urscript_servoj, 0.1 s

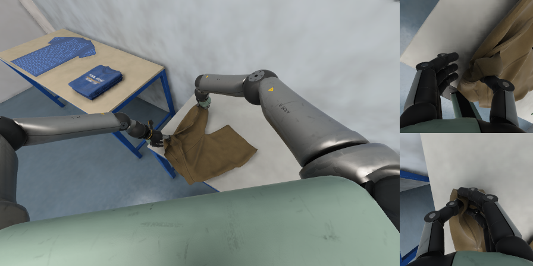R joints 82 4 -122 46 -47 -12 -83, 766 -129 900, 48 -14 -86, -68 -69 -27, 6, tips 0 -13 144, 23 -6 144, 0 10 147, -23 0 145. L joints 79 41 -118 96 -33 -8 -131, 536 149 857, 19 -33 -92, -3 -94 33, 32, tips 0 26 145, 23 -23 147, 0 -24 146, -23 -23 146. Torso joints 859. Base. Head -8 58. Camera 125 -8 1571, 52 -8 -85, -14 -99 0
servoj([1.4230, 0.0686, -2.1356, 0.8048, -0.8177, -0.2139, -1.4402]) # right
rq_move(243) # right
set_thumb([0.000, -0.013, 0.144]) # right
set_index([0.023, -0.006, 0.144]) # right
set_middle([0.000, 0.010, 0.147]) # right
set_ring([-0.023, 0.000, 0.145]) # right
servoj([1.3773, 0.7228, -2.0576, 1.6730, -0.5712, -0.1444, -2.2880]) # left
rq_move(190) # left
set_thumb([0.000, 0.026, 0.145]) # left
set_index([0.023, -0.023, 0.147]) # left
set_middle([0.000, -0.024, 0.146]) # left
set_ring([-0.023, -0.023, 0.146]) # left
set_torso([0.859])
set_base([0.000, 0.000, 0.0000])
set_head([-0.1412, 1.0125])

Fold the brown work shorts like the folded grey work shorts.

servoj([1.4234, 0.0692, -2.1352, 0.8063, -0.8177, -0.2160, -1.4385]) # right
rq_move(255) # right
set_thumb([0.000, 0.012, 0.129]) # right
set_index([0.023, -0.014, 0.139]) # right
set_middle([0.000, -0.008, 0.139]) # right
set_ring([-0.023, -0.011, 0.139]) # right
servoj([1.3641, 0.7606, -2.0521, 1.6972, -0.5213, -0.1541, -2.3081]) # left
rq_move(192) # left
set_thumb([0.000, 0.025, 0.145]) # left
set_index([0.023, -0.024, 0.147]) # left
set_ring([-0.023, -0.024, 0.147]) # left
